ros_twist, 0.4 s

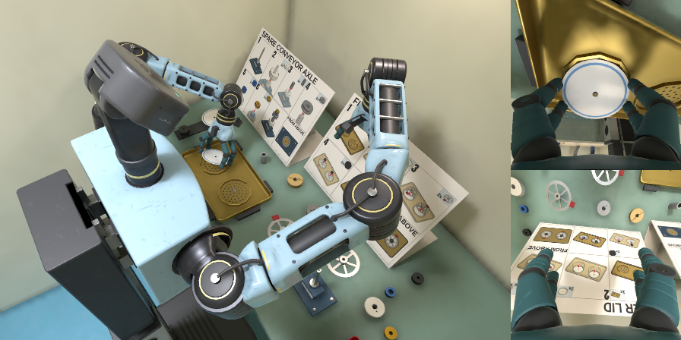R 562 -94 282, 0 0 -100, 0 100 0, 112, tips 19 -66 131, 19 66 131, -19 66 131, -19 -66 131. L 338 286 36, -40 -9 -91, 24 -97 0, 85, tips 19 50 131, 19 -51 131, -19 -50 131, -19 48 132. Base. Camera -19 -445 967, 36 51 -78, 82 -58 0

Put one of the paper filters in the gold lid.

right_twist: {linear: {x: -0.001, y: 0.000, z: 0.000}, angular: {x: 0.00, y: 0.00, z: 0.00}}
right_gripper: {position: 0.112}
right_thumb: {thumb_x: 0.000, thumb_y: 0.000, thumb_z: 0.000}
right_index: {index_x: 0.000, index_y: 0.000, index_z: 0.000}
right_middle: {middle_x: 0.000, middle_y: 0.000, middle_z: 0.000}
right_ring: {ring_x: 0.000, ring_y: 0.000, ring_z: 0.000}
left_twist: {linear: {x: -0.012, y: -0.001, z: 0.012}, angular: {x: 0.17, y: -0.64, z: 0.00}}
left_gripper: {position: 0.070}
left_thumb: {thumb_x: 0.000, thumb_y: 0.000, thumb_z: 0.000}
left_index: {index_x: 0.000, index_y: 0.000, index_z: 0.000}
left_middle: {middle_x: 0.000, middle_y: 0.000, middle_z: 0.000}
left_ring: {ring_x: 0.000, ring_y: 0.000, ring_z: 0.000}
cmd_vel: {linear: {x: 0.000, y: 0.000}, angular: {z: 0.000}}
